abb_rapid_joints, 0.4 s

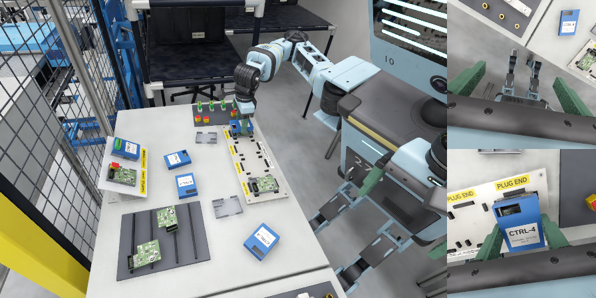R joints 105 111 -77 136 -87 87 -138, 269 -471 54, 0 0 -100, -29 -96 0, 59. L joints 143 27 -69 111 123 -110 94, 354 93 297, 0 0 -100, 0 -100 0, 110. Torso joints 379. Base. Camera 699 112 624, -37 -61 -70, -87 49 3
T_ROB_R: MoveAbsJ [105.2,111.4,-77.0,135.9,-86.6,86.7,-138.2], vmax, fine, tool0;
T_ROB_R: g_MoveTo 58.6;
T_ROB_L: MoveAbsJ [142.8,26.8,-68.8,110.7,123.0,-109.9,94.0], vmax, fine, tool0;
T_ROB_L: g_MoveTo 110.0;
Set_torso [379.4];
Set_base [0.0,0.0,0.0];

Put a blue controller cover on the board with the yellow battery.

T_ROB_R: MoveAbsJ [104.3,111.3,-78.4,136.3,-88.1,84.8,-137.7], vmax, fine, tool0;
T_ROB_R: g_MoveTo 48.8;
Set_base [0.0,-0.1,0.0];
